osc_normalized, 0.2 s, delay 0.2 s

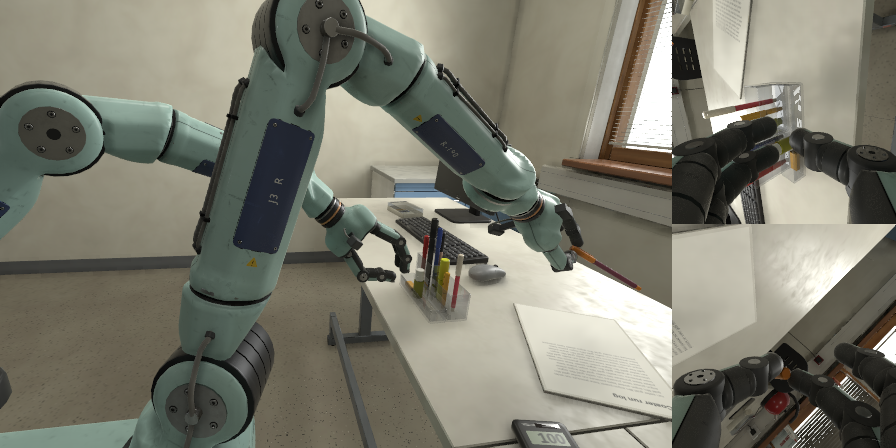R 235 -865 188, 23 -81 -54, 67 -28 69, 27, tips 0 -12 176, 15 59 181, -15 15 177. L 334 -546 114, 1 -75 -67, -1 67 -75, 10, tips 0 17 177, 15 -16 178, -15 -16 178. Camera -314 -298 426, 94 -17 -30, -17 -98 3

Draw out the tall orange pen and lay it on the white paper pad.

[-0.093, 0.030, -0.122, -0.048, 0.164, 0.152, 0.85, 0.000, 0.000, 0.000, 0.000, 0.000, 0.000, 0.000, 0.000, 0.000, 0.000, 0.101, 0.033, 0.000, 0.000, 0.000, 0.86, 0.000, 0.000, 0.000, 0.000, 0.000, 0.000, 0.000, 0.000, 0.000]
